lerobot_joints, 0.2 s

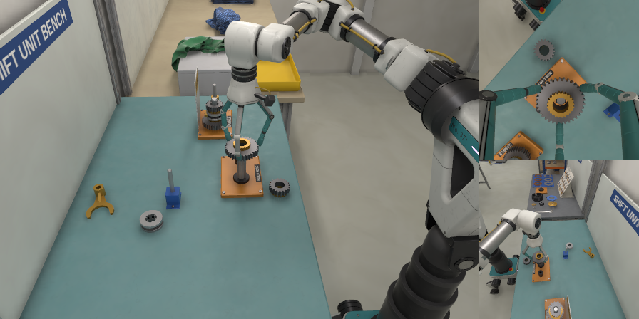R joints 119 61 -103 125 105 -92 47, 488 -260 136, -1 -1 -100, 96 27 -1, 84, tips 0 -43 198, 41 26 199, -45 27 199. Torso joints 304. Base. Camera 525 551 723, -3 -79 -62, -100 3 0
{"j1.pos": 119.4, "j2.pos": 61.3, "j3.pos": -102.6, "j4.pos": 125.5, "j5.pos": 105.2, "j6.pos": -91.6, "j7.pos": 47.3, "grip.pos": 48, "thumb_x.pos": 0.0, "thumb_y.pos": -43.5, "thumb_z.pos": 198.0, "index_x.pos": 40.9, "index_y.pos": 25.6, "index_z.pos": 199.1, "middle_x.pos": -45.3, "middle_y.pos": 27.2, "middle_z.pos": 199.3, "t1.pos": 303.6, "forward.pos": 0.0, "left.pos": 0.0, "turn_left.pos": 0.0}

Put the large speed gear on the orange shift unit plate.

{"j1.pos": 118.5, "j2.pos": 61.7, "j3.pos": -103.0, "j4.pos": 126.2, "j5.pos": 104.0, "j6.pos": -90.9, "j7.pos": 47.5, "grip.pos": 39, "thumb_x.pos": 0.0, "thumb_y.pos": -7.9, "thumb_z.pos": 189.5, "index_x.pos": -13.1, "index_y.pos": 0.5, "index_z.pos": 181.1, "middle_x.pos": 9.2, "middle_y.pos": -2.6, "middle_z.pos": 182.3, "t1.pos": 303.8, "forward.pos": 0.0, "left.pos": 0.0, "turn_left.pos": 0.0}
